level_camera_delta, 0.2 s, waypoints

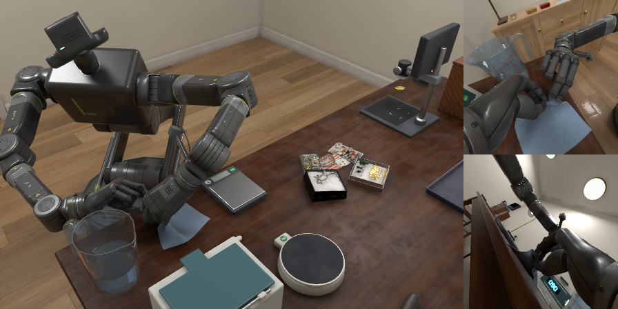R -218 705 713, 90 40 -16, 43 -82 38, 8, tips 15 35 124, 24 58 126, 6 58 125, -10 40 66, -21 39 60. L -189 708 689, -23 93 28, 76 -1 64, 0, tips 16 -43 122, 23 -54 124, 6 -53 123, -10 -43 56, -22 -42 51. Camera 750, -1 61 79, 100 1 0

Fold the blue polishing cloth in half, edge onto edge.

R500500500500500500492t500504500i500494500m500495500r500500500l500500500 L500500500t501486494i498506498m500504498r500500500l500500500
